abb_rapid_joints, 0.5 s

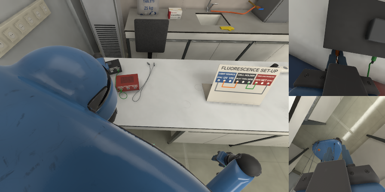R joints 7 -10 128 0 -111 -7, 373 -250 74, 11 0 -99, 1 -100 1, 31. L joints 63 43 47 0 -77 0, 370 783 48, 10 20 -98, 89 -46 0, 11. Torso joints 782. Base. Head 42 58. Camera 81 44 794, 40 36 -84, 67 -74 0
T_ROB_R: MoveAbsJ [6.7,-10.3,127.7,0.4,-111.1,-6.9], vmax, fine, tool0;
T_ROB_R: g_MoveTo 30.7;
T_ROB_L: MoveAbsJ [62.9,42.6,47.1,0.0,-77.1,-0.3], vmax, fine, tool0;
T_ROB_L: g_MoveTo 10.7;
Set_torso [781.8];
Set_base [0.0,0.0,0.0];
Set_head [42.0,57.7];

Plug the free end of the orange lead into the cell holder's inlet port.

T_ROB_R: MoveAbsJ [6.5,-10.2,127.6,0.4,-111.1,-6.7], vmax, fine, tool0;
T_ROB_L: MoveAbsJ [62.9,43.5,45.4,0.0,-75.8,-0.2], vmax, fine, tool0;
T_ROB_L: g_MoveTo 0.0;
Set_base [0.1,0.2,0.0];
